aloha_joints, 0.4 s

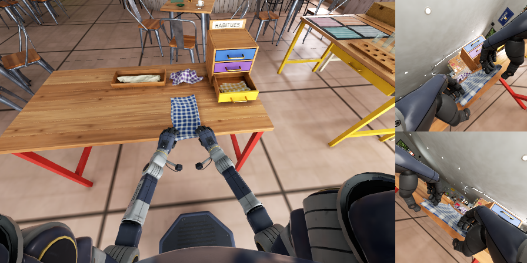R joints -72 -2 56 74 -21 10 22, 549 -58 -3, 67 23 -70, 66 24 71, 29, tips 15 25 124, 21 69 125, 4 69 125, -13 68 122, -27 71 109. L joints 8 -1 -19 73 135 -14 -137, 552 67 -4, 67 -25 -70, -66 24 -71, 35, tips 16 -22 124, 21 -72 126, 4 -73 125, -12 -71 122, -28 -75 109. Torso joints 591. Base. Head -6 54. Camera 105 -7 662, 58 -6 -81, -10 -100 0
[0.147, -0.016, -0.329, 1.281, 2.356, -0.239, -2.398, 0.37, 0.016, -0.022, 0.124, 0.021, -0.072, 0.126, 0.004, -0.073, 0.125, -0.012, -0.071, 0.122, -0.028, -0.075, 0.109, -1.259, -0.040, 0.977, 1.295, -0.364, 0.177, 0.378, 0.31, 0.015, 0.025, 0.124, 0.021, 0.069, 0.125, 0.004, 0.069, 0.125, -0.013, 0.068, 0.122, -0.027, 0.071, 0.109, 0.591, 0.000, 0.000, 0.000, -0.098, 0.949]

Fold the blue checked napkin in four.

[0.146, -0.013, -0.331, 1.275, 2.378, -0.240, -2.418, 0.14, 0.015, -0.026, 0.124, 0.021, -0.065, 0.126, 0.004, -0.066, 0.125, -0.012, -0.065, 0.122, -0.028, -0.068, 0.109, -1.295, -0.032, 1.024, 1.293, -0.466, 0.172, 0.478, 0.17, 0.015, 0.033, 0.123, 0.021, 0.063, 0.125, 0.004, 0.065, 0.124, -0.013, 0.061, 0.122, -0.027, 0.063, 0.109, 0.591, 0.000, 0.000, 0.000, -0.097, 0.949]
